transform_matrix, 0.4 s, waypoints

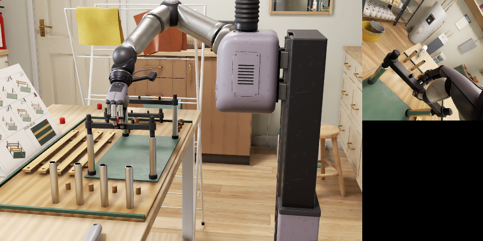R 385 81 171, -1 5 -100, 4 100 5, 12, tips 13 27 104, 21 51 105, 5 52 105, -8 36 47. Base. Camera 15 1358 556, 15 -95 -27, -99 -16 0
matrix: -0.999 0.035 -0.012 0.385 0.035 0.998 0.050 0.081 0.014 0.050 -0.999 0.171; gripper: 0.012; thumb: 0.013 0.027 0.104; index: 0.021 0.051 0.105; middle: 0.005 0.052 0.105; ring: -0.008 0.036 0.047
base: 0.000 0.000 0.000

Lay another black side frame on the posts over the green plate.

matrix: -0.999 0.034 -0.010 0.385 0.034 0.999 0.039 0.081 0.011 0.039 -0.999 0.152; gripper: 0.000; thumb: 0.014 0.039 0.101; index: 0.019 0.044 0.103; middle: 0.005 0.047 0.103
